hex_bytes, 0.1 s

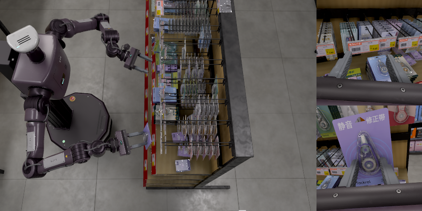R -50 1274 336, 94 18 28, 26 11 -96, 40. L -35 1360 768, 91 28 -30, -31 2 -95, 64. Base. Camera 2490, 2 93 37, 100 -2 0

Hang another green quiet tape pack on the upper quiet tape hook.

800800800800800800B2572C7187E17F176B7EB6A9800800800
